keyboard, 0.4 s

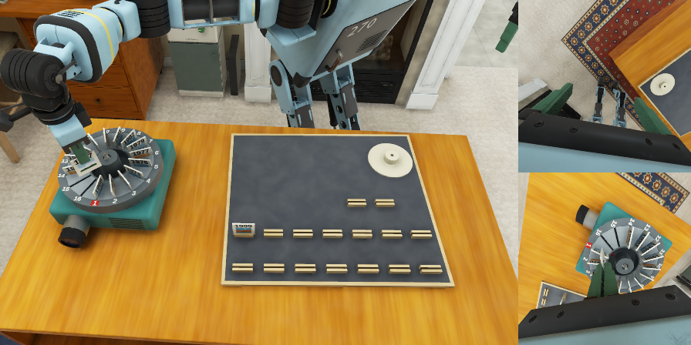R -359 610 505, 0 100 0, -60 0 80, 2. L 605 534 802, 0 100 0, -83 0 -56, 110. Base. Camera 818, 0 80 60, 100 0 0

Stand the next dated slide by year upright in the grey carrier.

R> a39 f30 w11 q3 x2
